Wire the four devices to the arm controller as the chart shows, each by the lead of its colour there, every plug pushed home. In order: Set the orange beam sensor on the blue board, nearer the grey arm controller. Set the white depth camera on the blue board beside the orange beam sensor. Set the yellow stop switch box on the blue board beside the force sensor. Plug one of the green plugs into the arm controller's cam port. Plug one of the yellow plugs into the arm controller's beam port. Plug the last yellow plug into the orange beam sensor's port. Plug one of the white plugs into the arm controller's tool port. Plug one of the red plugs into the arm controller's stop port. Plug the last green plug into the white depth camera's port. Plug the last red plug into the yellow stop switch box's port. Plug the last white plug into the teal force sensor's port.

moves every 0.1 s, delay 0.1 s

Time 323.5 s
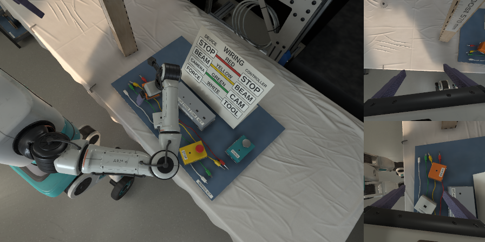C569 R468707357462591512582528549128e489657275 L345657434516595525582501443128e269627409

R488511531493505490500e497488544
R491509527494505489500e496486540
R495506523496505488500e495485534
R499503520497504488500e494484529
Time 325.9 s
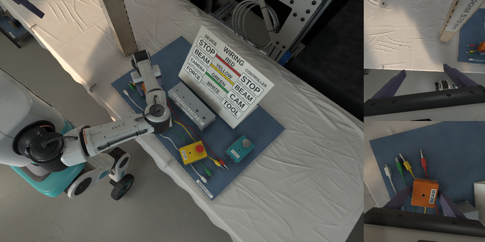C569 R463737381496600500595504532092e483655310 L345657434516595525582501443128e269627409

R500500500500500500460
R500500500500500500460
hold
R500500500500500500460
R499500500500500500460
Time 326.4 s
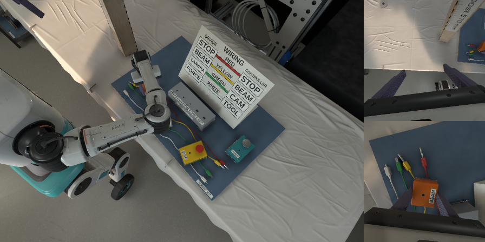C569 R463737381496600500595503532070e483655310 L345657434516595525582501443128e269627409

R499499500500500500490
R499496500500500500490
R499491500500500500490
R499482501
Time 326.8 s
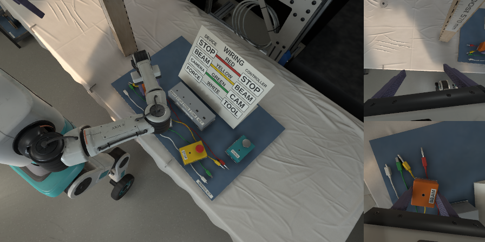C569 R463736380496600500595503532070e483655310 L345657435516596525582501443128e269627409

R500476502
R500480501
R500490500
hold
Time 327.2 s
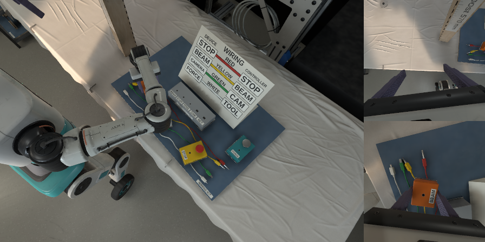C569 R463729380497600500595503532070e484652309 L345657434516595525582501443128e269627409

hold
hold
hold
hold
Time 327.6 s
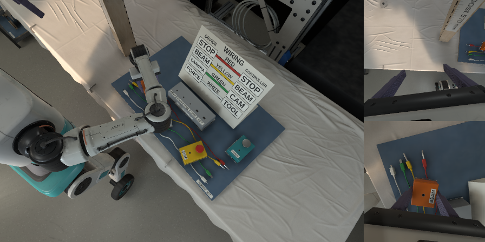C569 R462729381496600500595503532070e484652309 L345657435516595525582501443128e269627409

R509492507500495500500
R519486514500490500500
R526485521500488500500
R528490523500486500500
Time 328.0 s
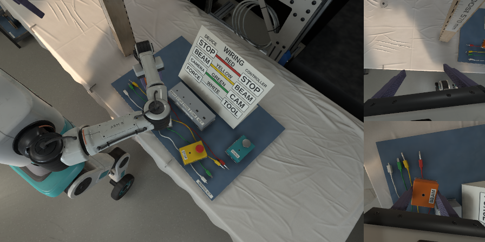C569 R468726385496600499591504541070e483651311 L345657435516595525582501443128e269627409

R529493524501486499500
R527495522501487499500
R522500519501489499500
R516505514501491499500
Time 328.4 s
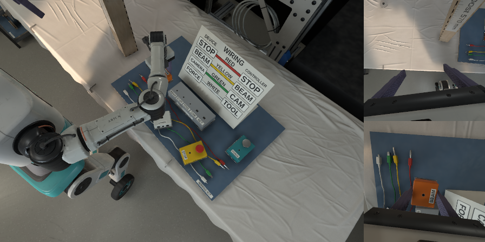C569 R481725395496600499581504559070e479649319 L345657435516595525582501443128e269627409

R508505507
hold
hold
R500497500500500500500
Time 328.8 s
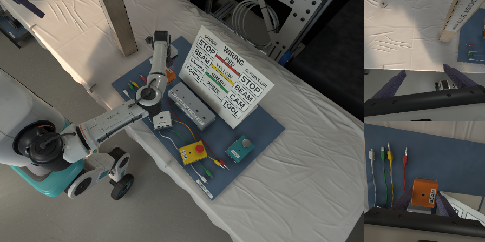C569 R484727397497600499577503563070e476651323 L345657435516595525582501443128e269627409

hold
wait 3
R499497500
R499496500
hold
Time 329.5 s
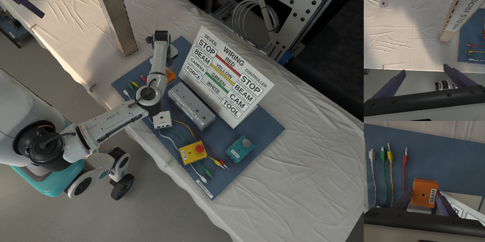C569 R484727397496600499577503563070e476651323 L345657435516595525582501443128e269627409

hold
hold
R499506501
R499515502
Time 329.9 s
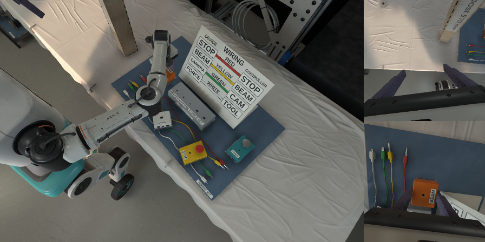C569 R484727398496600499577503563070e476650323 L345657435516595525582501443128e269627409

R499519501
R499515500
R499510499
R500505500
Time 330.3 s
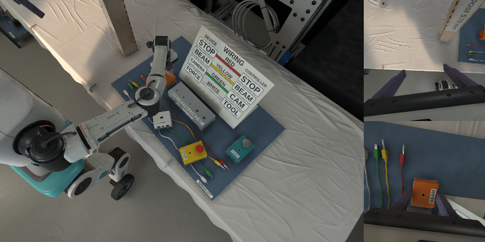C569 R483736398496600499577503563070e474654324 L345657435516595525582501443128e269627409

R500501500
R500499500
hold
hold
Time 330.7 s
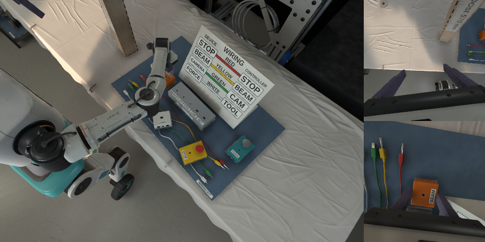C569 R483737398497600499577503563070e474656325 L345657435516595525582501443128e269627409

hold
R499499500500500500514
hold
R500499500
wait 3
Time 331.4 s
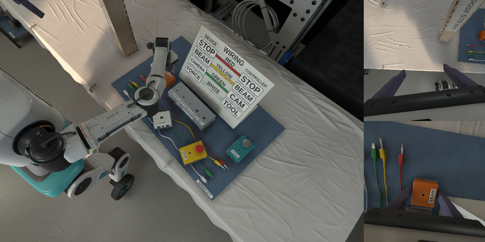C569 R483737398496600499577503564084e474655325 L345657434516595525582501443128e269627409

R500494499
R500482500
R501474501
R500473500
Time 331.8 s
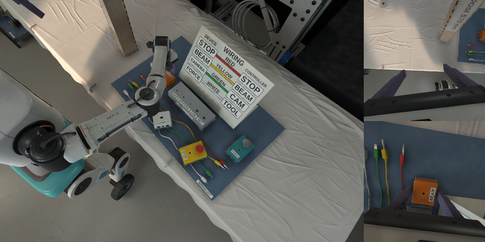C569 R483734398497600499577503564084e475654324 L345657434516595525582501443128e269627409

R499477489501503501523
R499482473503508503500
R499486459505511504500
R499489451506513505500
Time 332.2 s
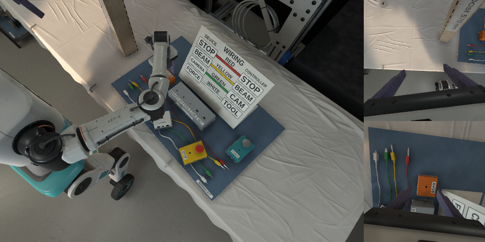C569 R483723393495600502581503559084e481649316 L345657435516595525582501443128e269627409

R497492449506513505500
R496493450506513505500
R496495449506514505500
R496495447506514504500
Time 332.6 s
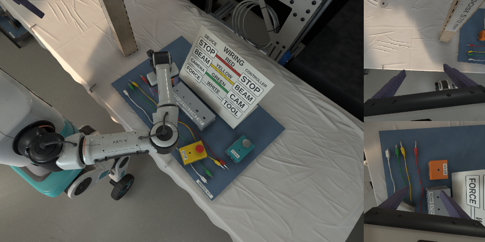C569 R482719371491599514590502543107e490648287 L345657434516595525582501443128e269627409

R496496448506513503500
R496500452506512503500
R496504459505511503500
R496508468505509502500
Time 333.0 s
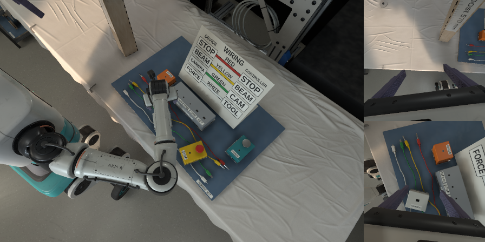C569 R480718349491596526597503524107e488646258 L345657434516595525582501443128e269627409

R496508480503506502500
R498504492
hold
R500501500500500500500
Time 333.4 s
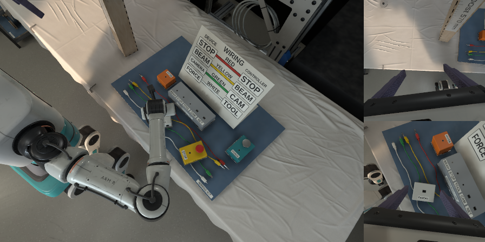C569 R478720340491595532599504515107e484644245 L345657434516595525582501443128e269627409

hold
hold
R501517500499500500500
R502533500499501500500
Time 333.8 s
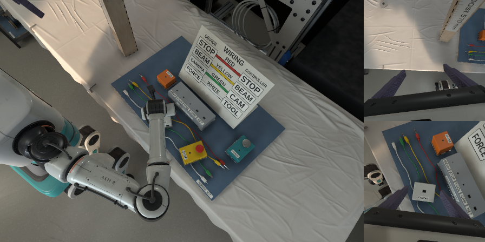C569 R478720340492594532599504515107e483644245 L345657434516595525582501443128e269627409

R501532499
R500524499
R500517499
R501511500
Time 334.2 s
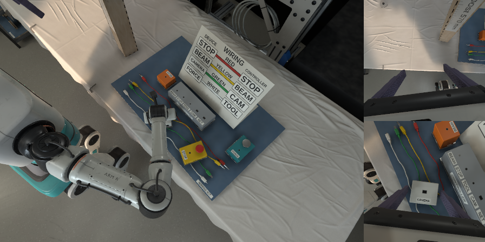C569 R479733339492595531599504514107e484647248 L345657434516595525582501443128e269627409

R501505500
hold
hold
R499500500500500500460
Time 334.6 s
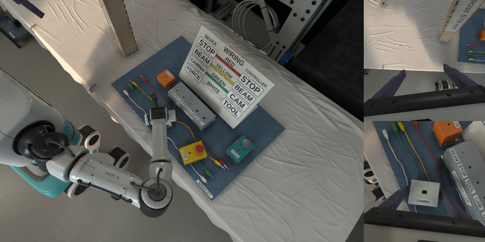C569 R479736339492595531599504514107e485647248 L345657434516595525582501443128e269627409

R499500500500500500460
R500500500500500500460
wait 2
R500500500500500500460
R500499500500500500490
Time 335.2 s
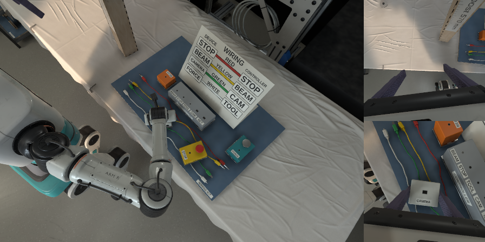C569 R479736339492595531599504514085e485647248 L345657434516595525582501443128e269627409

R501496500500500500490
R501491500500500500490
R501483501
R500478502
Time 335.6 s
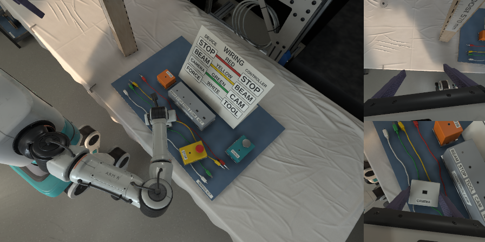C569 R479735339491595530599504514085e485647248 L345657435516596525582501443128e269627409

R500482500
hold
R500496500
hold
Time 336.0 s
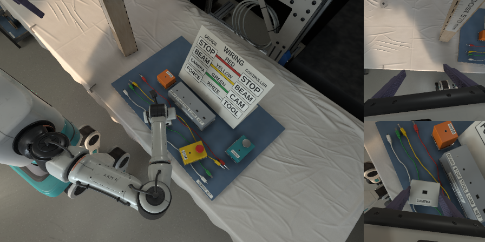C569 R479729339492595531599504514085e484646247 L345657434516595525582501443128e269627409

hold
hold
R499488510500499500500
R497479521500497500500e507500518
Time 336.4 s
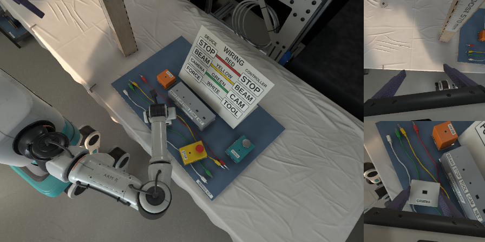C569 R479729339492595531599504514085e484646247 L345657434516595525582501443128e269627409

R495477532501496500500e510500529
R493483539501496500500
R491486546501496500500
R490488550501496500500
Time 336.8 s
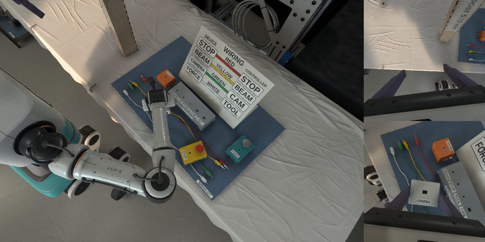C569 R477722352490595530598505519085e488647259 L345657434516595525582501443128e269628409

R490493551501496499500
R491495551501496499500
R490494551501496500500
R489493552501496500500
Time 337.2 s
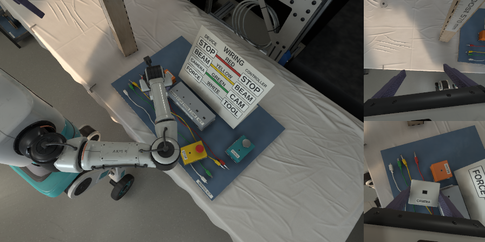C569 R473720375488595529597504525085e491649281 L345657435516595525582501443128e269628409

R488497554501496499500
R489500555501496499500
R490502554501495500500
R491503552502496500500
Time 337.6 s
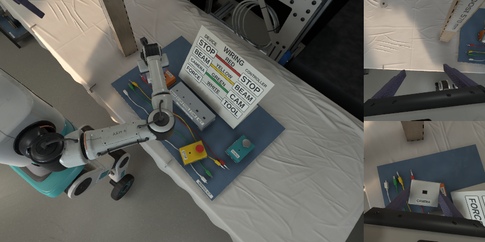C569 R468720398486595528595505532085e485651305 L345657435516595525582501443128e269628409

R493504545502497499500
R496505537501497499500
R498508528501497500500
R499511520501498500500
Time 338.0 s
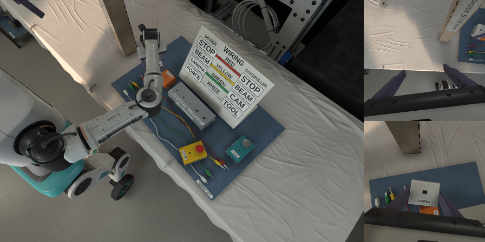C569 R465723418484595527593505537085e474653325 L345657435516595525582501443128e269628409

R500507510501499499500
hold
hold
hold
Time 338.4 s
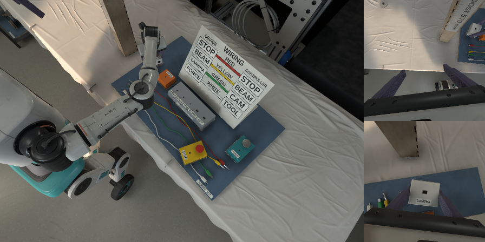C569 R464727424484595527592504539085e469655331 L345657435516595525582501443128e269628409

hold
hold
R500507499
R499517499
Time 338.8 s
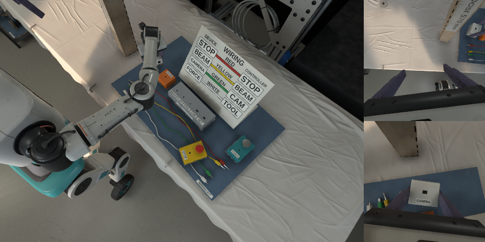C569 R465727424484595528592504539085e469655331 L345657435516595525582501443128e269628409

R499520499
R500515501
R500509500
R499505500
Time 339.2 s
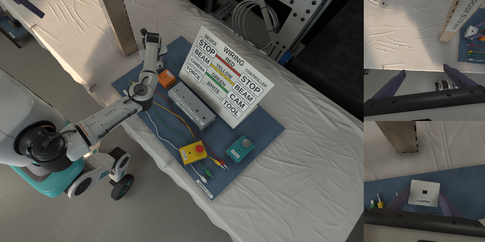C569 R465736424484595527592504539085e467659331 L345657435516596525582501443128e269628409

R500502499
hold
hold
R500503499500500500514
hold
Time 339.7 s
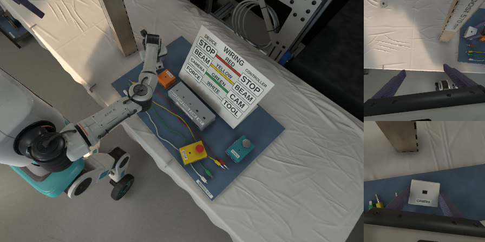C569 R464737424484595528592504539085e467660332 L345657435516595525582501443128e269628409

hold
hold
hold
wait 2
R500502499
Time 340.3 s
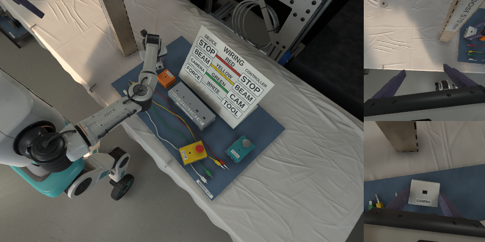C569 R464737424484595528592504539091e466660332 L345657434516595525582501443128e269628409

hold
hold
R501494498
R501482496
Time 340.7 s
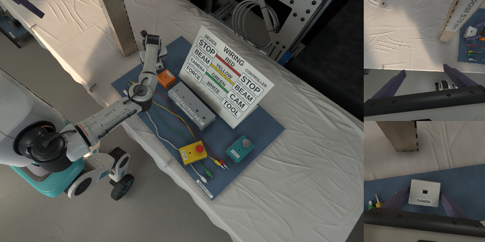C569 R464738424484595528592504539099e467660331 L345657434516595525582501443128e269628409

R502474494
R503474493
R507478484499504500503
R514484468498511500500
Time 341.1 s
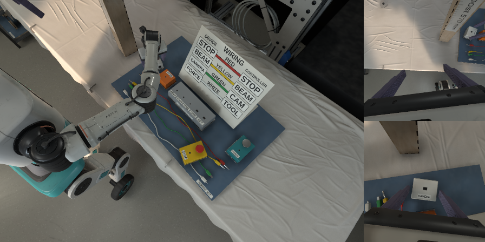C569 R465728421484595528592504539099e471656328 L345657434516595525582501443128e269628409

R520490456497516499500e529488461
R521494451496518500495
R520497450496519500500
R522498451495519500500
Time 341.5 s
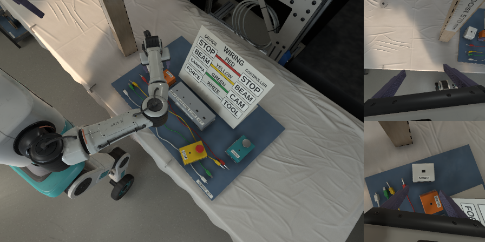C569 R473723404491596527598504518102e483651312 L345657434516595525582501443128e269628409

R523497451495518501505
R522496450496518501500
R520495449496519500500
R519494451495519501500
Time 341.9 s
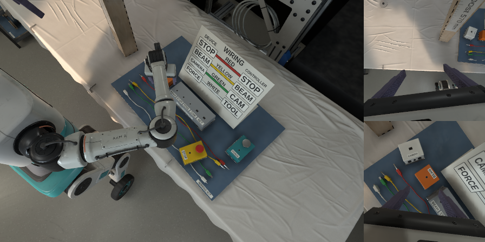C569 R482721382498597523599504490097e489649293 L345657434516595525582501443128e269628409

R520495452495518501500
R520495452496518501500
R521496452496519502500
R522498452496519502500e497493464
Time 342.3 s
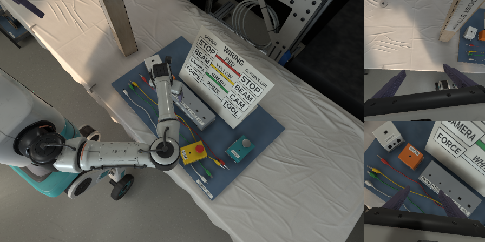C569 R490719361503598518592504462097e491646276 L345657434516595525582501443128e269628409

R522498452496518502500
R521496451496518502500
R521497451497519503500
R521497451497519503500
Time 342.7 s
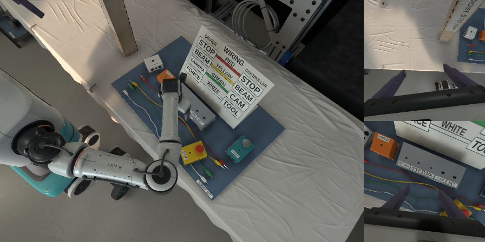C569 R500717339504599512577504437097e489644259 L345657434516595525582501443128e269627409

R520498450497518503500
R520498450497518502500
R519500452497518502500
R518502455498517503500
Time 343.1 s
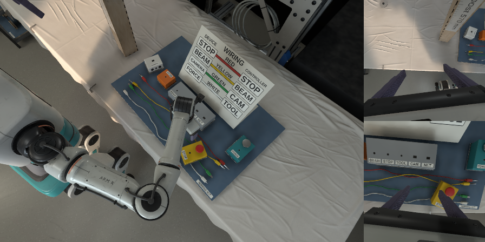C569 R508716317503600507556504417097e483641244 L345657434516595525582501443128e269627409

R515504459498515503500e488500480
R512506465498513502500
R507506476499510502500
R504502489
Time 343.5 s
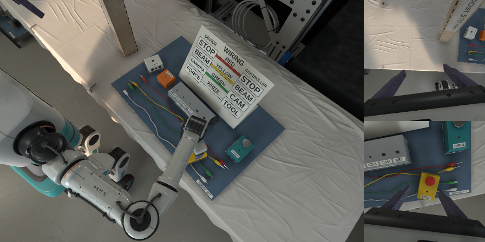C569 R515718299500600504535504406097e477640235 L345657434516595525582501443128e269628409

hold
R500500501
hold
hold
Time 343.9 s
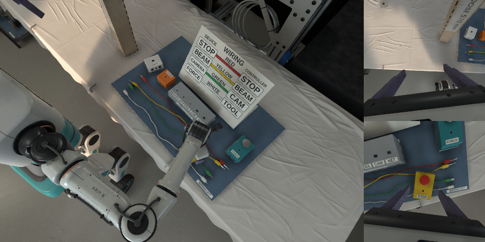C569 R516718297499600504531504405097e477640233 L345657434516595525582501443128e269627409

R501520502499500499500
R501539503
R501538502
R501527500
